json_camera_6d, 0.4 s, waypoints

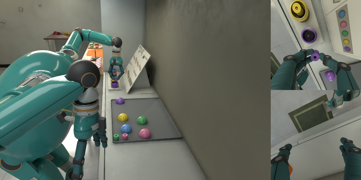R -119 185 528, -2 92 38, 23 -37 90, 126, tips 0 -75 146, 12 74 147, -12 74 147. L -131 -86 1352, -5 93 36, 97 14 -22, 12, tips 0 15 145, 12 -13 146, -12 -14 146. Base. Camera 543, 2 -92 -38
{"right": {"position": [-0.119, 0.185, 0.528], "rotation": [-0.974, -0.107, 0.202, 0.227, -0.368, 0.902], "gripper": 0.126, "thumb": [0.000, -0.075, 0.146], "index": [0.012, 0.074, 0.147], "middle": [-0.012, 0.074, 0.147]}, "left": {"position": [-0.131, -0.086, 1.352], "rotation": [0.257, -0.337, 0.906, 0.965, 0.137, -0.222], "gripper": 0.012, "thumb": [0.000, 0.015, 0.145], "index": [0.012, -0.013, 0.146], "middle": [-0.012, -0.014, 0.146]}, "base": [0.000, 0.000, 0.000]}

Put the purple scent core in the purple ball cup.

{"right": {"position": [-0.119, 0.185, 0.528], "rotation": [-0.974, -0.107, 0.201, 0.227, -0.367, 0.902], "gripper": 0.126, "thumb": [0.000, -0.075, 0.146], "index": [0.012, 0.074, 0.147], "middle": [-0.012, 0.074, 0.147]}, "left": {"position": [-0.145, -0.089, 1.386], "rotation": [0.257, -0.337, 0.906, 0.965, 0.139, -0.222], "gripper": 0.000, "thumb": [0.000, 0.008, 0.142], "index": [0.012, -0.008, 0.144], "middle": [-0.012, -0.007, 0.144]}, "base": [0.000, 0.000, 0.000]}
